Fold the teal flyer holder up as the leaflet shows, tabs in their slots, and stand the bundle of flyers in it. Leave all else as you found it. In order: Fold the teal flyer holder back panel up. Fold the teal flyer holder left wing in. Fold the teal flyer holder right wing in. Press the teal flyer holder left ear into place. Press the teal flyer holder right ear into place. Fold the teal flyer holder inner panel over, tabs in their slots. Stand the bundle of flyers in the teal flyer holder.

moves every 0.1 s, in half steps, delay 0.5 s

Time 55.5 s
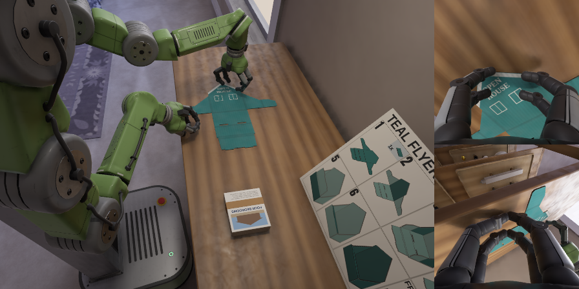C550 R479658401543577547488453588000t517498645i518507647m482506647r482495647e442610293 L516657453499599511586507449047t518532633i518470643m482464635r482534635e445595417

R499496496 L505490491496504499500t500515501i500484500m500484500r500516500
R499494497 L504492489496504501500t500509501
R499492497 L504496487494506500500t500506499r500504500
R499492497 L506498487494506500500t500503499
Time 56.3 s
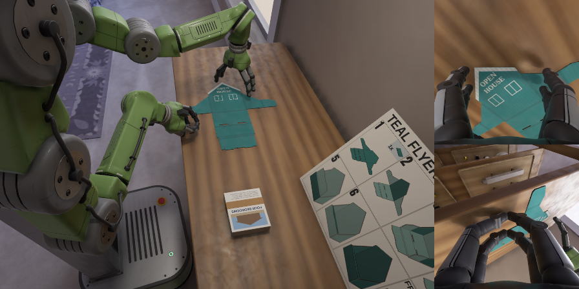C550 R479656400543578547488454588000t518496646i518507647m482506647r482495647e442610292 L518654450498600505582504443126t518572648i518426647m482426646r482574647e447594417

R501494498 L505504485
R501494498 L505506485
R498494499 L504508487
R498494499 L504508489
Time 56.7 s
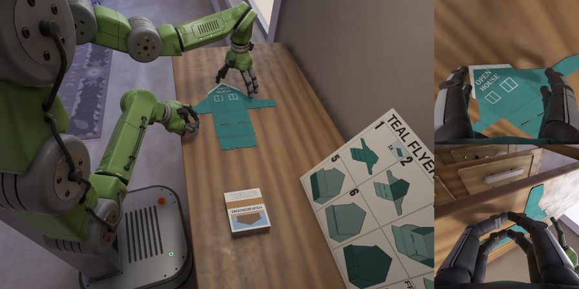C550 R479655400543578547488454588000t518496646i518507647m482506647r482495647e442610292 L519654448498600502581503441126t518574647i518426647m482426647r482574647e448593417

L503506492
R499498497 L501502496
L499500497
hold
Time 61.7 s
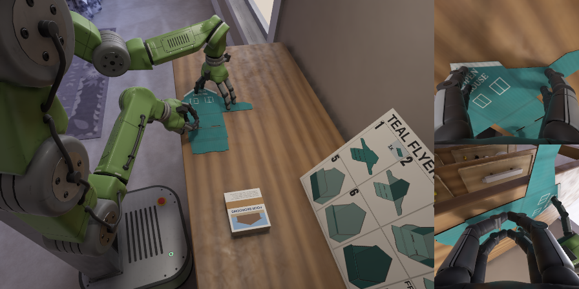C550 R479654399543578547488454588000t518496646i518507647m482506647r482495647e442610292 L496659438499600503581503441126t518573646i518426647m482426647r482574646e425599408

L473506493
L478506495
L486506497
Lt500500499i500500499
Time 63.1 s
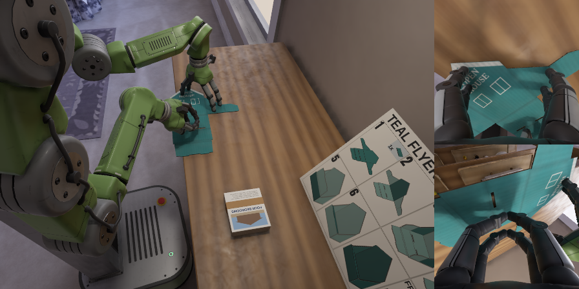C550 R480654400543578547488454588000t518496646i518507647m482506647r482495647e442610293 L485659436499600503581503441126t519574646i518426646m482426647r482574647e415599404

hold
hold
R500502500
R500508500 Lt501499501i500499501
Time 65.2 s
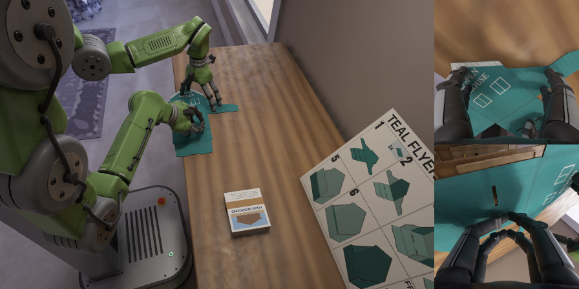C550 R483657400542578546488454588000t517497645i518507647m482506647r482495647e441611294 L485659436499600503581503441126t518574647i518426646m482426647r482574647e415599404

R517508506 L516506503 B491500500
R519508506 L516504503t500500501 B490500500
R521508507 L519504506r500498500 B489500500
R523508508 L521506507i500502501 B487500500
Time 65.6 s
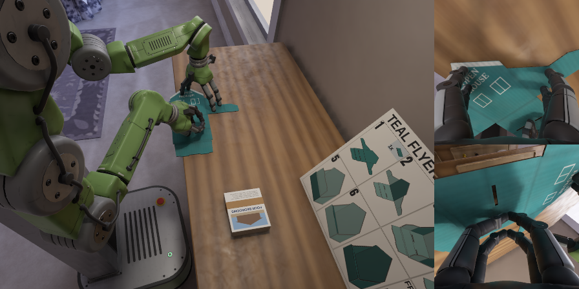C550 R483657400542578546488454588000t518497645i518507647m482506647r482495647e439611295 L485659436499600503581503441126t518574646i518426646m482426647r482574647e415599404

R527508509 L523506508 B486500500
R527508509 L525504508r500499501 B486500500
R528508509 L525504506m500501500 B485500500
R528508509 L527506507 B485500500
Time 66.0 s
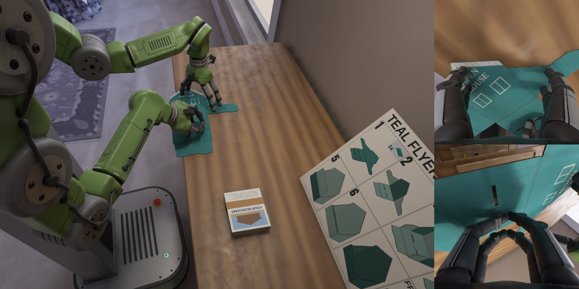C550 R483657400542578546488454588000t518497645i518507647m482506647r482495647e435611296 L485659436498600503581503441126t518574647i518426646m482426646r482574647e415599404

R531508508 L529506508 B484500500
R531510508 L529504508 B484500500
R530508510 L529504508m500501501 B484500500
R531508508 L531506508 B484500500
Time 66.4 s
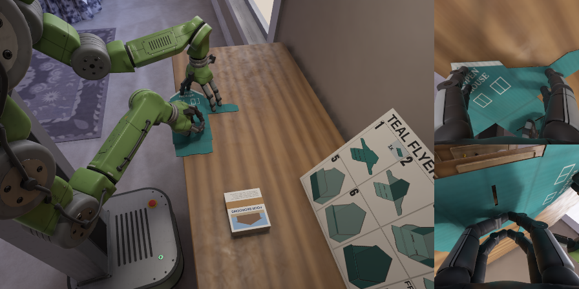C550 R483657400542578546488454588000t518497645i518507647m482506647r482495647e429612298 L485659436498600503581503441126t518574647i518426647m482426647r482574647e414599405

R531508508 L531506508 B483500500
R530508510 L527504509 B484500500
R528508509 L527504509 B485500500
R527508507 L527506507 B485500501
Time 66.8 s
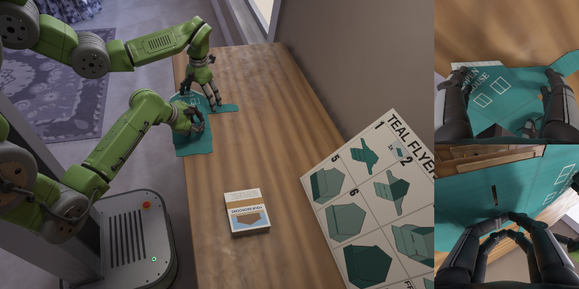C550 R483657401542578546488454588000t518497645i518507647m482506647r482495647e424612300 L485659436498600503581503441126t518574647i518426647m482426646r482574647e414598406

R527508507 L525506506r500498500 B486500501
R523508508 L521504507 B487500500
R521508507 L519506506 B488500500
R519508506 L519506506 B489500500
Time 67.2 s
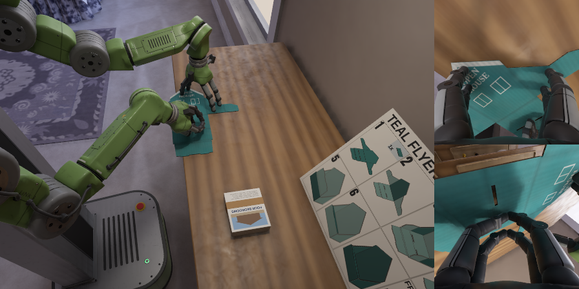C550 R483657401542578546488454588000t518497645i518507647m482506647r482495647e419612303 L485659436498600503581503441126t518574647i518426647m482426647r482574647e414597406

R517508506 L515506505 B490500500
R513508504 L511504504 B492500500
R511508504 L509504503t501499500 B493500500
R509510503 L508506503 B495500500
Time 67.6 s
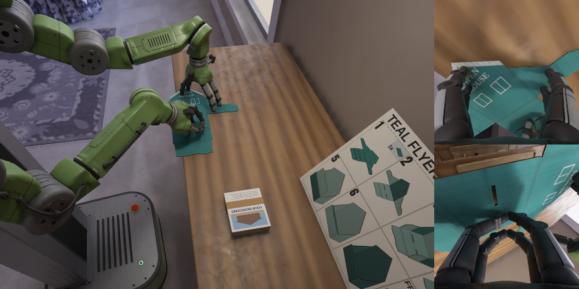C550 R483657401542578546488454588000t518497645i518507647m482506647r482495647e416612304 L485659436498600503581503441126t518574647i518426647m482426647r482574646e414596406

R506510502 L504506501r500499501 B496500500
R502508501 L502506501i500500501
Lt500498500i500500501m500500499
R498510499 Li500501500
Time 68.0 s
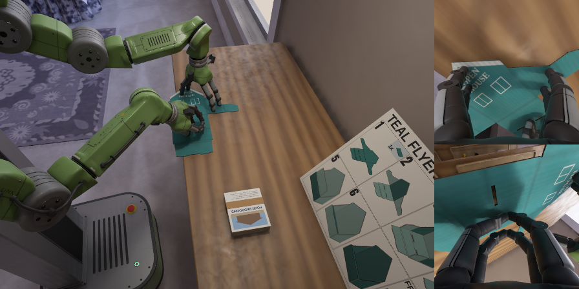C550 R483657401542578546487454588000t518497645i518507647m482506647r482495647e414612306 L485659436498600503581503441126t518574647i518427647m482426647r482574646e414595407

Li500501500
Li500501499
Lt499500501m500501501
hold
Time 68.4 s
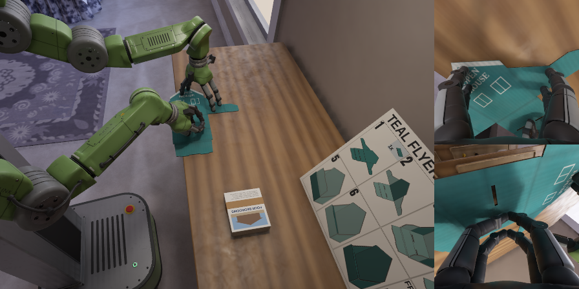C550 R483657401542578546488454588000t518497645i518507647m482506647r482495647e413612306 L485659436498600503581503441126t519574646i518426647m482426647r482573647e414595407

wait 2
L496492499r500500501
L496478499i500501501r500500501
L494468500501496498500t500501500i500500501r500501500
L490468499502494494500r500500499
L490482499
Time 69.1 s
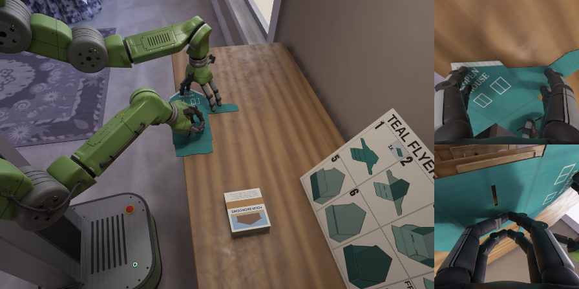C550 R484657401542578546487454588000t518498645i518507647m482506647r482495647e414612306 L485659436499600502581503441126t518573647i518426646m482426646r482573647e413595407

L496494499500498500500m500499500
hold
hold
R498510499 L492498504501496496500t500497500i500503500m500503500r500497500
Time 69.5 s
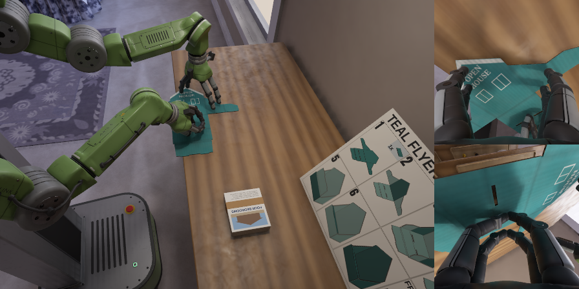C550 R484657401542578546488454588000t518498644i518507647m482506647r482495647e413612306 L484654436500600503582502443126t518574647i518426647m482427647r482574647e411594406

L487496508503492492500t500491500i500508500m500509500r500491500
L484496511503488491500t500488500i500511500m500512500r500488500
L483496513505486491500t500490499i500510499m500511499r500489499
L481496513505486491500t500492499i500510499m500511499r500489499
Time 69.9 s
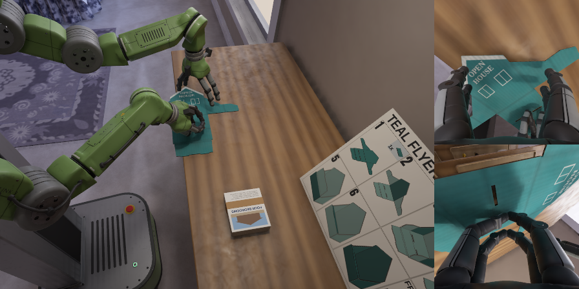C550 R484657401542578546488454588000t518498644i518507647m482506647r482495647e414612306 L483653436501600503583501444126t518574647i518426647m482425647r482574646e411594406

L479496512504484489500t500494500i500510500m500511500r500488500
L477498511504484487500t500495500i500512500m500512500r500487500
L475498513506482487500t500494500i500512500m500513499r500487497
L473498512506482487500t500493500i500511497m500512495r500487493
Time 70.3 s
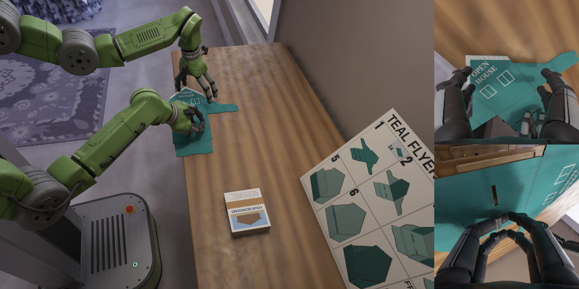C550 R484657401542578546487454588000t518498644i518508647m482506647r482495647e413612306 L480652438506600505587498450112t518564647i518436647m482436647r482563647e405596404

L473498510505482485500t500492500i500512491m500513489r500487487
L474500508505480485500t500491499i500513485m500513485r500489487
L475500506507480485500t500491495i500511487m500506491r500496493
L475500504507480485500t500491491i500503493m500503494r500497496
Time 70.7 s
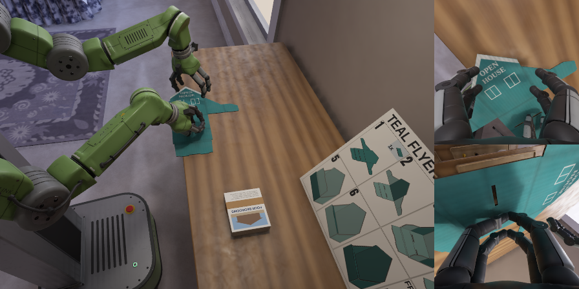C550 R484657401542578546487454588000t518498644i518508647m482506647r482495647e414612306 L476651441514599510591491460091t518556647i518449647m482450647r482549646e396599401

L476502503504482487500t500491488i500502497m500501498
L475502500504482487500t500490491i500500499m500501499r500499499
L477502499506482487500t500493500i500506498m500506498r500494498
L478504497506482487500t500501500i500501500m500501500r500500501
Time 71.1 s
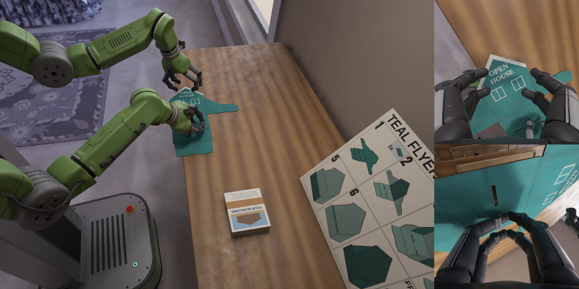C550 R484657401542578546487454588000t518498644i518508647m482506647r482495647e414612306 L470651443523596517595482474063t518545646i518466635m482468634r482532633e386602397

L480508497504484487500t500499496m500499500r500501500
L480516497504486489500t500499497i500501500m500500501r500500501
L482520498505486491500t500496499i500506498m500506498r500494498
L484518497505488491500t500501500i500499500m500501500r500500499
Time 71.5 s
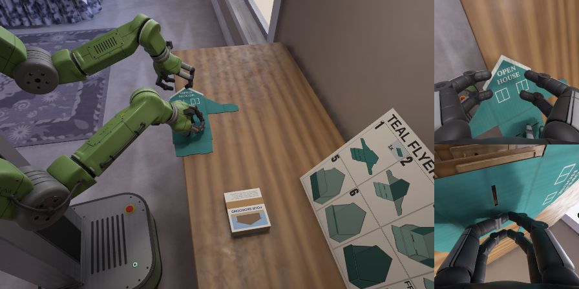C550 R484657401542578546487454588000t518498644i518508647m482506647r482495647e414612306 L465651443530592524595473487048t518533634i518469631m482469631r482530630e377603392

L487516496503490492500t500500498m500497500r500503500
Lr500504501
hold
L500500500
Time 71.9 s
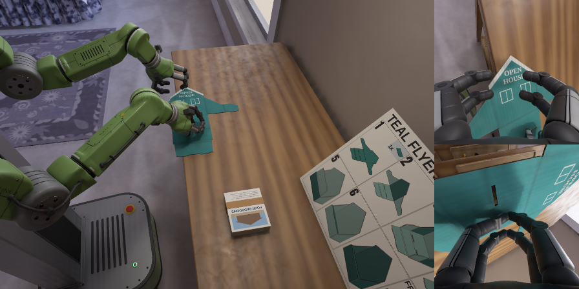C550 R484657401542578546487454588000t518498644i518508647m482506647r482495647e414612306 L460654443534589531594465497044t518531632i518471630m482471631r482529631e370604388

hold
L500502500
L500508500
L500516500
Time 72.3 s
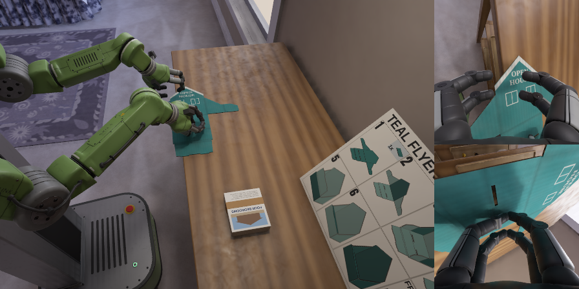C550 R484657401542578546487454588000t518498644i518508647m482506647r482495647e414612306 L458656442536587535592461502045t518531631i518470630m482470630r482530630e367604387

L500522500
L500524500
L500522500501500498500
L500518500
L502512501
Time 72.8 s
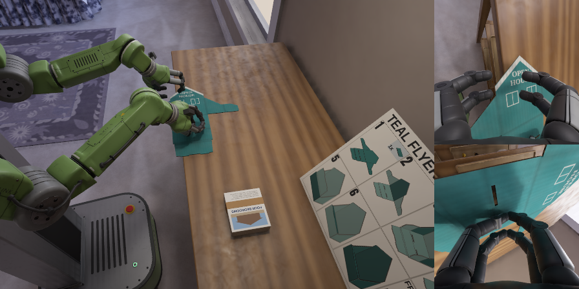C550 R484657401542578546487454588000t518498644i518508647m482506647r482495647e414612306 L458658442536587535592461502045t518531631i518470630m482469630r482530630e367604387

L506506500
L510502501
L516500503
L518500502
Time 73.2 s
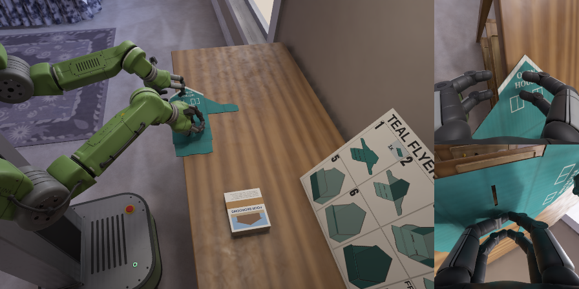C550 R484657401542578546487454588000t518498644i518508647m482506647r482495647e414612306 L458663442536586535592460502045t518531631i518470630m482469630r482530630e366605387

L518500502
L520498503
L518498502
L510496501501504503500
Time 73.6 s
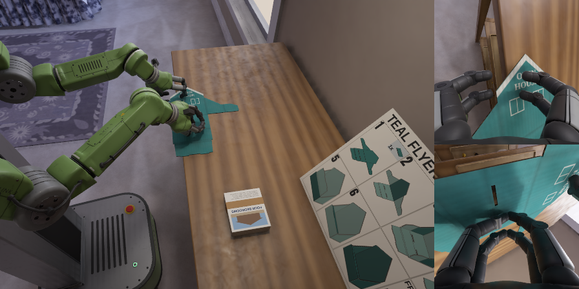C550 R484657401542578546487454588000t518498644i518508647m482506647r482495647e414612306 L461664443536586535592460502045t518531631i518470630m482469630r482530630e368606388

L504490501501506503500
L501484498501510503500
L501480496501514504500
L504478495503516505500
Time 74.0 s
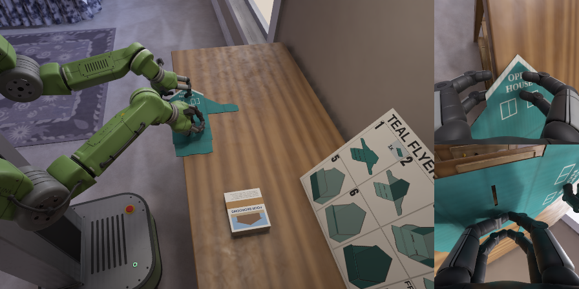C550 R484657401542578546487454588000t518498644i518508647m482506647r482495647e414612306 L465664443536586535592461502045t518531631i518470630m482469630r482530630e372606390

L506478496503516505500
L506478494502518507500m500501500
L505478491504522508500
L504478489503522509500
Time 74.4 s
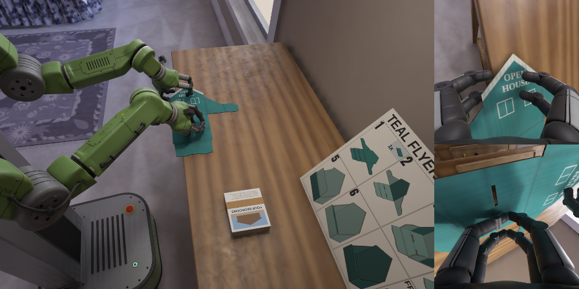C550 R484657401542578546487454588000t518498644i518508647m482506647r482495647e414612306 L466661443537587533593463494045t518531631i518470630m482469630r482530630e373606390

L504476487501522509500
L507478485501524509500
L507480485501524509500m500502500
L507480485501524511500
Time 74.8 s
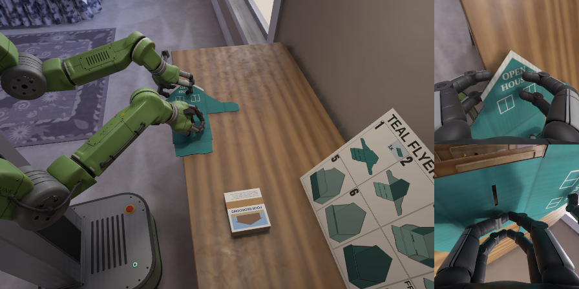C550 R484657401542578547487454588000t518498644i518508647m482506647r482495647e414612306 L467656441537588530593468480045t518531631i518470630m482469631r482530630e374605390

L507478485501524511500
L508478484499526510500
L506480483499526510500m500503499
L505482485497522509500
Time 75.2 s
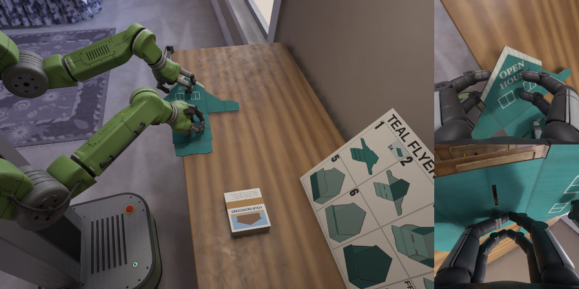C550 R484657401542578547487454588000t517498644i518508647m482506647r482495647e414612306 L468651438536590525589474463046t518531631i518469631m482469631r482530630e376604391

L504486487497518509500m500503498
R498510499 L503492492498510506500
L501496496
hold
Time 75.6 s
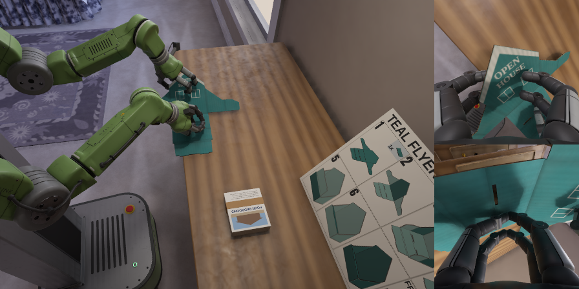C550 R484657401542578547487454588000t517498644i518508647m482506647r482495647e414612306 L470647435533592519582481446045t518531631i518470630m482469632r482530630e379602393

L498498499500500500500
hold
R498514499
R497516501
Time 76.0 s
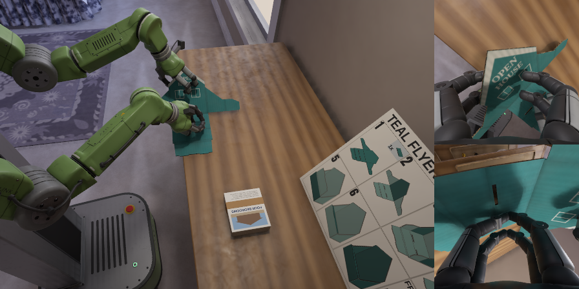C550 R484657401542578546488454588000t517498644i518508647m482506647r482495647e414612306 L470645433531594514578483440045t518531631i518470630m482470631r482530630e381601394

R497516503
R496518505
hold
hold
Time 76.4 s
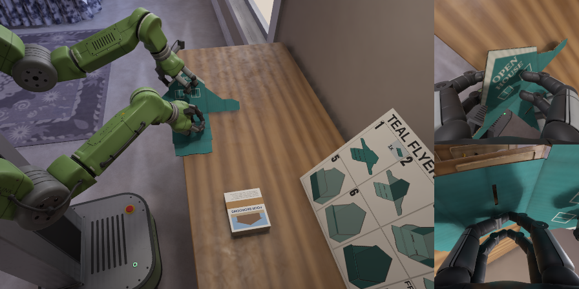C550 R484657401542578547487454588000t517498644i518508647m482506647r482495647e414612306 L470645433531594514578483440045t518531631i518470630m482470631r482530630e381601394

R497518501
hold
R496518499
hold
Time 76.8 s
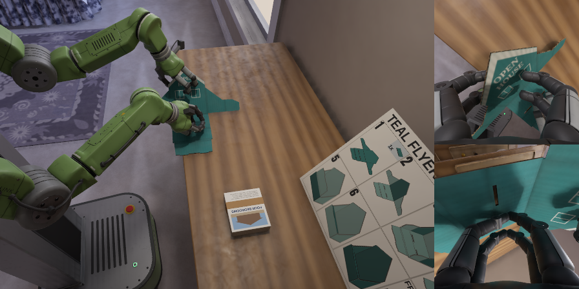C550 R484657401542578547487454588000t517498644i518508647m482506647r482495647e414612307 L470645433531594515578483440045t518531631i518470630m482470631r482530630e381601394

hold
L502494494499506502500
L504490489498514506500
R497520497 L506486487495518509500
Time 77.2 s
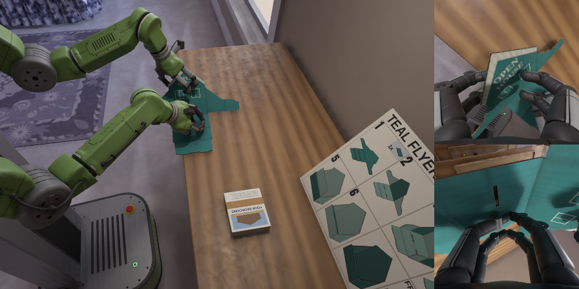C550 R484658402542578547487454588000t517499644i518509648m482506647r482495647e414612307 L470645433531594515578483440045t518531631i518470630m482470630r482530630e381601394

L508482484492522510500m500501499
L508480482491524509500
L511480480491526509500
L511480480491526509500
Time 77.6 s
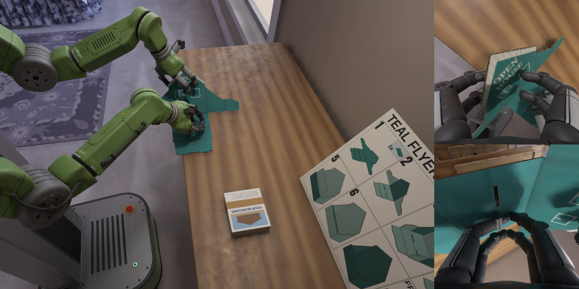C550 R484658402542577547487454588000t517499644i518509648m482506647r482495647e414612307 L471644432530595512575484436045t518531631i518470630m482470630r482530630e382601394

L509482478491526509500m500502500
L507482479492524510500
L506484481495520509500
L504490489498512506500
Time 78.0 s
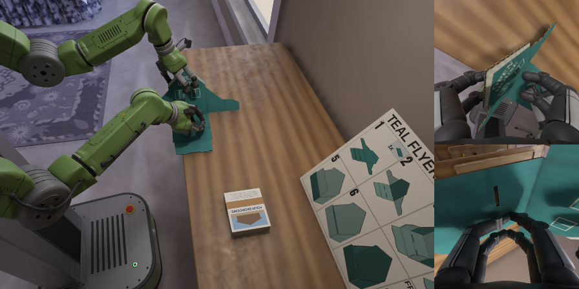C550 R484658402542577547487454588000t517499643i518509648m482506647r482495647e414612307 L473640428525597502563485424045t518531631i518470630m482469630r482530630e388598397

L501498496499504502500
hold
Lm500503499
L500498500500502500500t500496500i500503500m500501499r500497500
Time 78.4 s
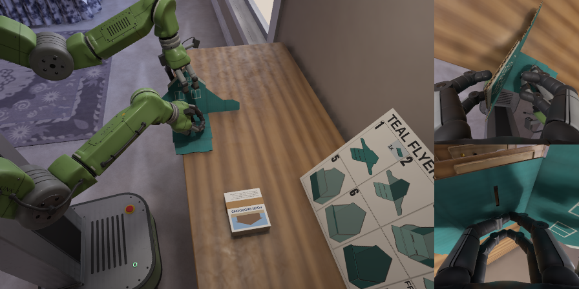C550 R484658402542577547487454588000t517499643i518509648m482506647r482495647e414612307 L474637423518598493550485415045t518531631i518470630m482469631r482530630e394594399

L502494501497512503500t500490500i500508500r500492500
L504490501494524506500t500487500i500512500r500488500
L506488496493530508500i500512500r500488500
L506486489495530509500t500494500i500507500m500501500r500493500
L505486485497526508500t500496500i500499500m500500501r500495500
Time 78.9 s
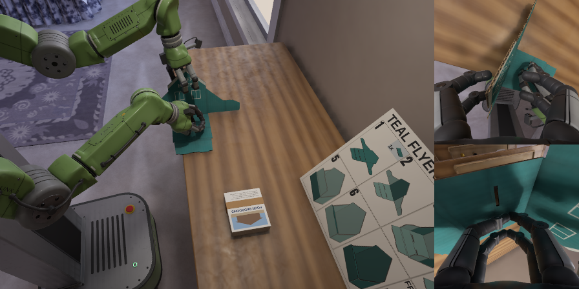C550 R484658402542577547487454588000t517500643i518509648m482506647r482495647e414612307 L474636423517598492548485414045t518531631i518470630m482469631r482530630e395594399

L506488483496524505500t500507499i500502498m500502500r500499499
L508490482497520503500t500505498i500507496m500507498r500496497
L507492485499516502500t500501497i500513494m500511496r500492495
L504494489t500496497i500513494m500512495r500491495
